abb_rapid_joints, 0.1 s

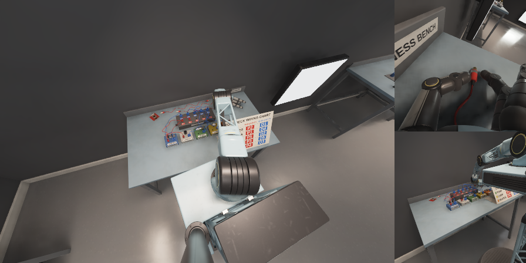R joints 25 97 -7 39 101 -50 21, 805 -627 857, -2 -88 -47, -96 -11 25, 25, tips 0 10 161, 30 126 155, 0 58 178, -30 125 156. Torso joints 753. Camera 4 176 1890, 49 -21 -85, -40 -92 0
MoveAbsJ [24.6,97.3,-6.8,38.6,101.2,-50.2,21.1], vmax, fine, tool0;
g_MoveTo 24.7;
Set_thumb [0.0,10.4,160.6];
Set_index [30.3,126.4,155.3];
Set_middle [0.0,58.3,178.3];
Set_ring [-30.3,125.4,156.4];
Set_torso [753.1];

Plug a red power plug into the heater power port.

g_MoveTo 10.7;
Set_thumb [0.0,9.4,162.6];
Set_index [30.3,126.5,155.2];
Set_middle [0.0,44.3,179.3];
Set_ring [-30.3,127.6,154.2];
